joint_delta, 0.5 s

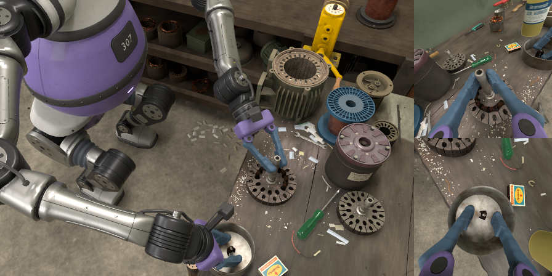R joints 77 57 -86 64 -71 55 -49, 643 -427 32, 41 37 -84, 73 -68 5, 35. L joints 79 -14 -98 46 30 -27 63, 680 -220 93, 73 -55 -42, -60 -80 0, 14. Torso joints 16. Camera 705 -683 794, -23 54 -81, 93 38 -1

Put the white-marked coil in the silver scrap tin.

R571543487563492549548500 L500501500501500498500494
